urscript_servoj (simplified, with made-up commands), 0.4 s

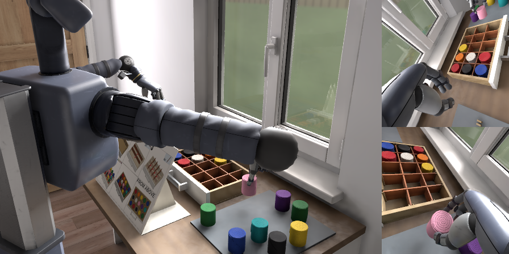R joints 62 81 -86 101 100 -30 -5, 489 -365 124, -7 25 -97, 95 31 2, 30, tips 15 16 124, 15 76 126, 7 45 63, -10 41 56, -21 41 52. L joints 77 35 -70 64 106 -67 -50, 654 158 243, 2 -9 -100, -31 95 -9, 16, tips 15 -31 125, 24 -62 125, 7 -63 125, -10 -40 66, -21 -39 60. Torso joints 718. Camera -529 -745 753, 79 48 -38, 51 -86 -2
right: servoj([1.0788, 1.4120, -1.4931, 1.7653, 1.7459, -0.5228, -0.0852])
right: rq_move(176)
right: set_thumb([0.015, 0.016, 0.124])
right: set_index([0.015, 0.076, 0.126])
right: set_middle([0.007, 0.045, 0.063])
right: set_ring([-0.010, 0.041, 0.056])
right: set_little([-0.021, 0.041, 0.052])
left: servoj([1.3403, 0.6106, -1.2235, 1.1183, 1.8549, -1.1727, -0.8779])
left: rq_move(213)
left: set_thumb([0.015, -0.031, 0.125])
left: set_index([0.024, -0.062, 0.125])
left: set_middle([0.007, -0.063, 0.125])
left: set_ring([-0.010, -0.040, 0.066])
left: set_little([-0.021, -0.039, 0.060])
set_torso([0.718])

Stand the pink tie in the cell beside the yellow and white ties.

right: servoj([1.2156, 1.2986, -1.5187, 1.8272, 1.5088, -0.6158, 0.2507])
right: rq_move(216)
right: set_thumb([0.016, 0.028, 0.122])
right: set_index([0.016, 0.065, 0.124])
right: set_middle([0.007, 0.045, 0.062])
right: set_ring([-0.010, 0.043, 0.055])
right: set_little([-0.021, 0.042, 0.051])
left: servoj([1.3405, 0.6116, -1.2236, 1.1207, 1.8545, -1.1721, -0.8766])
left: set_thumb([0.015, -0.032, 0.125])
left: set_middle([0.007, -0.064, 0.125])
